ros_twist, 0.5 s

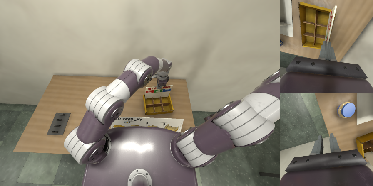R 207 -413 160, 0 0 -100, 16 99 0, 24. L 477 -125 202, 0 0 -100, 99 13 0, 2. Base. Camera 10 -1 909, 51 2 -86, 3 -100 0

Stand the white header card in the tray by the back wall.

right_twist: {linear: {x: 0.000, y: 0.000, z: 0.000}, angular: {x: 0.00, y: 0.00, z: 0.00}}
right_gripper: {position: 0.024}
left_twist: {linear: {x: 0.004, y: 0.002, z: -0.014}, angular: {x: 0.00, y: 0.00, z: 0.00}}
left_gripper: {position: 0.003}
cmd_vel: {linear: {x: 0.000, y: 0.000}, angular: {z: 0.000}}
